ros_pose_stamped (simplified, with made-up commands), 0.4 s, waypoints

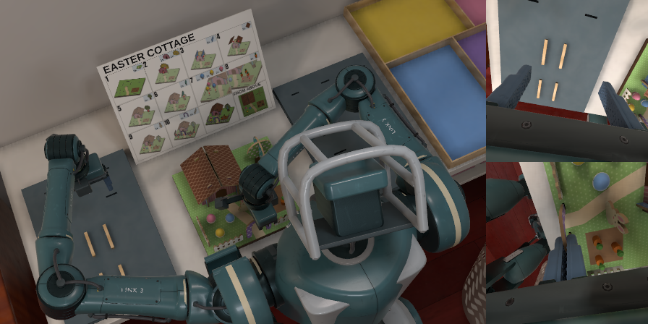R 271 71 101, 0 -1 -100, 100 1 0, 3. L 451 419 216, 0 0 -100, 1 -100 0, 90. Base. Camera -334 317 1614, 45 -16 -88, -41 -91 -4
right_pose: {position: {x: 0.2711, y: 0.0710, z: 0.1011}, orientation: {x: 0.704, y: 0.710, z: -0.002, w: 0.002}}
right_gripper: {position: 0.0032}
left_pose: {position: {x: 0.4506, y: 0.4195, z: 0.2162}, orientation: {x: 1.000, y: 0.003, z: 0.001, w: 0.001}}
left_gripper: {position: 0.0898}
base: {forward: 0.0000, left: 0.0000, turn_left: 0.000}

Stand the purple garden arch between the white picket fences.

right_pose: {position: {x: 0.2716, y: 0.0698, z: 0.0971}, orientation: {x: 0.704, y: 0.711, z: -0.003, w: 0.001}}
right_gripper: {position: 0.0000}
left_pose: {position: {x: 0.4506, y: 0.4194, z: 0.2163}, orientation: {x: 1.000, y: 0.003, z: 0.001, w: 0.000}}
